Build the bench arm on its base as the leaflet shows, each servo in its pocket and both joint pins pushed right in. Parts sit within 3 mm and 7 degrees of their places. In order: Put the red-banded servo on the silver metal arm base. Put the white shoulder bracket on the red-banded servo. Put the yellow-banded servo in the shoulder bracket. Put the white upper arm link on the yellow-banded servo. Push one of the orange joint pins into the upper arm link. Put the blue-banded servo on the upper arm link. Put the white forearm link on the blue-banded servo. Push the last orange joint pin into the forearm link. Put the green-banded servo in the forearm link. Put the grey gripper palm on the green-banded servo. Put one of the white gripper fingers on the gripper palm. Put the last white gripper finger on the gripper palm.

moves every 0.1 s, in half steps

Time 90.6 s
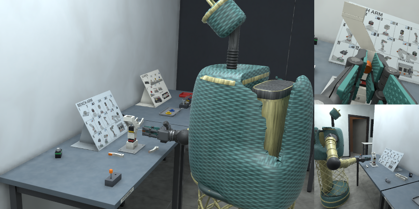C514 R487660723407499536536500593011e639629764

R496500500
R490500502
R483500504e492510499
R478498506e487512499
R477500508
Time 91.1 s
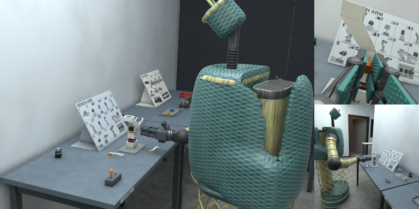C514 R483660725407499536536500593011e637631764

R475500509
R475498509
R477498508
R484500506
R488500502
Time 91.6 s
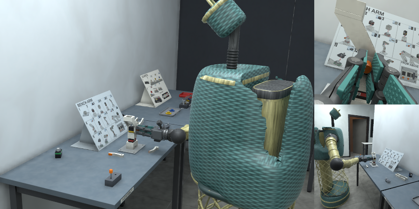C514 R477660727407499536536500593011e633632765

R494500500
hold
hold
R497500501500500500519
R498500499
hold
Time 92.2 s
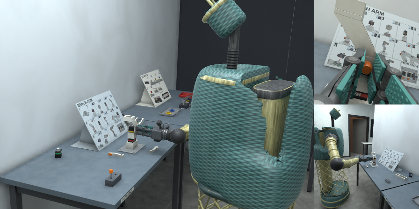C514 R477660727407499536536500593025e632632765

hold
R502500501
hold
hold
hold
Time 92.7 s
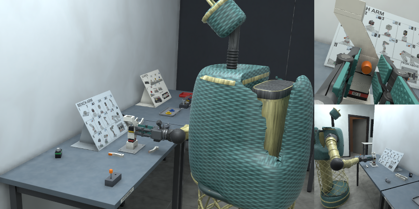C514 R477660727407499536536500593030e632632765

R513498495
R528498490
R549498492
R560498501499502497504
R539494542498506495500
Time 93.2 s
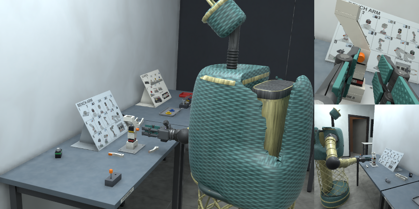C514 R488660727407500537537500593034e641627764

R507492583497508492512e534460501
R487492603496508490500
R487490605494510489512
R487488605494512489500
R483490603495512487511
